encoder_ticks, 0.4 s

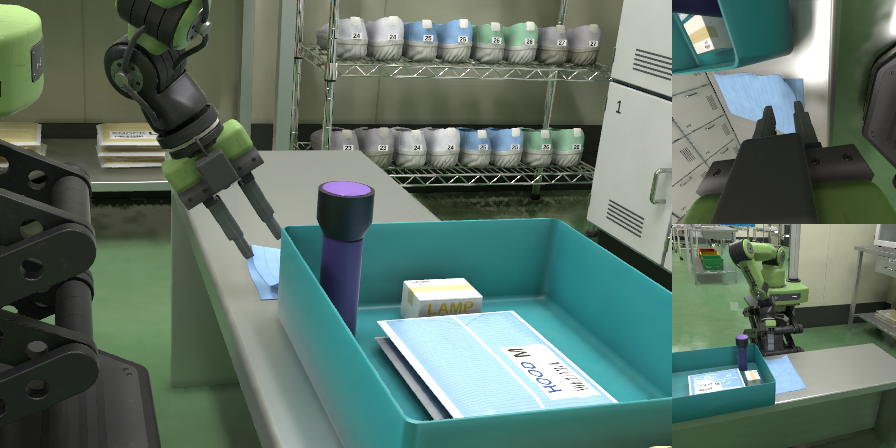R joints 44 76 22 133 4 -55 49, 364 -111 63, 54 -8 -84, -84 -3 -54, 28. Torso joints 6. Camera 175 -1013 400, 28 90 -33, 96 -27 7
2547,2908,2294,3556,2096,1421,2606,28,6

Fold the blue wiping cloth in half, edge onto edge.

2826,3085,2346,3514,1831,1392,2070,28,6
